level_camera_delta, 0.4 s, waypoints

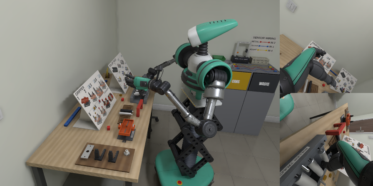R 22 786 1470, -54 81 22, -10 20 -98, 11, tips 17 28 125, 15 64 125, 7 45 63, -10 43 56, -22 42 51. L -9 460 1095, -25 10 96, 97 2 25, 96, tips 15 12 123, 21 -106 124, 4 -106 125, -13 -107 122, -28 -104 102. Base. Camera 1686, 1 47 88, 100 -3 0

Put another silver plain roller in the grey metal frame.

R502512500502500514489t499507498i501494499m500499499r500500501l500500500 L500500500
